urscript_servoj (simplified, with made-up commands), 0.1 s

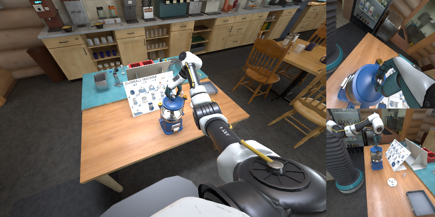R joints 51 24 60 55 -110 -78, 554 -334 317, 0 0 -100, 16 99 0, 27, tips 14 25 124, 24 66 125, 6 66 125, -10 43 56, -22 42 51. Torso joints 458. Base. Head -25 48. Camera 66 -38 838, 60 -28 -75, -42 -91 0
servoj([0.8844, 0.4144, 1.0539, 0.9675, -1.9182, -1.3678])
rq_move(184)
set_thumb([0.014, 0.025, 0.124])
set_index([0.024, 0.066, 0.125])
set_middle([0.006, 0.066, 0.125])
set_ring([-0.010, 0.043, 0.056])
set_little([-0.022, 0.042, 0.051])
set_torso([0.458])
set_base([0.000, 0.000, 0.0000])
set_head([-0.4346, 0.8377])

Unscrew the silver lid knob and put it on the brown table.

servoj([0.6910, 0.4693, 1.3620, 0.9816, -1.7226, -0.9142])
rq_move(160)
set_thumb([0.016, 0.020, 0.124])
set_index([0.024, 0.073, 0.125])
set_middle([0.006, 0.073, 0.125])
set_ring([-0.010, 0.041, 0.058])
set_little([-0.022, 0.041, 0.053])
set_base([0.000, 0.000, 0.0001])
set_head([-0.4321, 0.8389])
